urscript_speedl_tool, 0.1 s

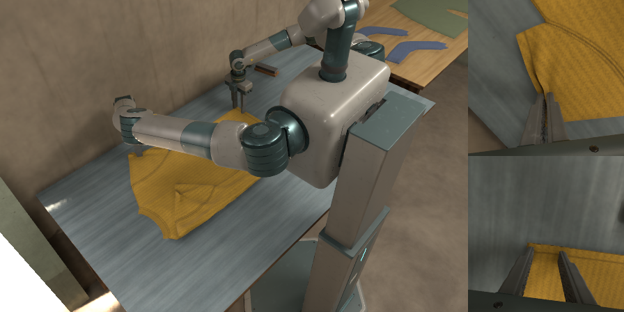R -11 1162 1399, 0 100 0, 71 0 -70, 43. L -440 1170 1128, -1 100 0, 27 0 -96, 4. Base. Camera 1185, -2 73 68, 100 3 0

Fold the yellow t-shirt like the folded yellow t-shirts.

speedl(in_tool([0.001, 0.003, 0.009, 0.00, 0.00, 0.00]), a=5) # right
rq_move(171) # right
speedl(in_tool([0.000, 0.000, 0.000, 0.00, 0.00, 0.00]), a=5) # left
rq_move(251) # left
set_base([0.000, 0.000, 0.00])
